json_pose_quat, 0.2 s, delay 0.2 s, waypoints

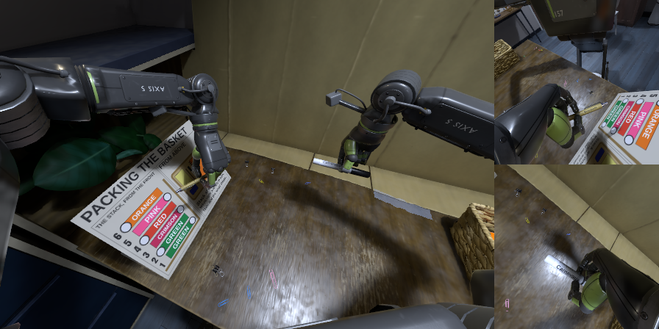R 382 -313 985, -46 29 -84, 72 -43 -54, 3, tips 18 33 106, 19 59 108, 6 45 63, -10 43 56, -22 42 51. L 411 67 982, -1 38 -93, 83 53 20, 0, tips 19 -35 107, 20 -55 108, 6 -45 63, -10 -43 56, -22 -42 51. Base. Head -8 46. Camera 102 -14 1350, 69 -9 -72, -14 -99 0
{"right": {"position": [0.382, -0.313, 0.985], "rotation": [0.249, -0.834, -0.472, 0.136], "gripper": 0.003, "thumb": [0.018, 0.033, 0.106], "index": [0.019, 0.059, 0.108], "middle": [0.006, 0.045, 0.063], "ring": [-0.010, 0.043, 0.056], "little": [-0.022, 0.042, 0.051]}, "left": {"position": [0.411, 0.067, 0.982], "rotation": [0.095, -0.457, -0.868, -0.166], "gripper": 0.000, "thumb": [0.019, -0.035, 0.107], "index": [0.020, -0.055, 0.108], "middle": [0.006, -0.045, 0.063], "ring": [-0.010, -0.043, 0.056], "little": [-0.022, -0.042, 0.051]}, "base": [0.000, 0.000, 0.000], "head": [-0.139, 0.802]}

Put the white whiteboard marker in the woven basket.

{"right": {"position": [0.372, -0.331, 1.002], "rotation": [0.277, -0.847, -0.431, 0.140], "gripper": 0.000, "thumb": [0.019, 0.037, 0.104], "index": [0.020, 0.053, 0.105], "middle": [0.006, 0.045, 0.062], "ring": [-0.010, 0.044, 0.056], "little": [-0.021, 0.041, 0.052]}, "left": {"position": [0.412, 0.060, 0.979], "rotation": [0.101, -0.392, -0.902, -0.152], "thumb": [0.019, -0.038, 0.105], "index": [0.020, -0.052, 0.106], "middle": [0.006, -0.045, 0.064], "ring": [-0.010, -0.042, 0.057], "little": [-0.021, -0.042, 0.052]}, "head": [-0.137, 0.801]}
